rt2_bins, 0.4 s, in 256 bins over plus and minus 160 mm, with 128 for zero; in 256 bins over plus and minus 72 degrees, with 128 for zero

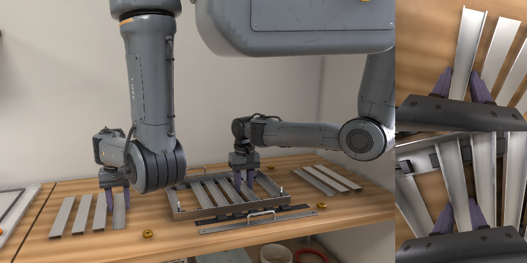R 379 -55 20, 0 0 -100, -4 100 0, 33. L 362 357 16, 0 0 -100, -5 100 0, 40. Base. Camera -473 260 458, 95 -18 -26, -19 -98 -3

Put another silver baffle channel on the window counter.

0 129 106 164 128 128 128 189 129 96 156 128 128 128 146 128 128 128
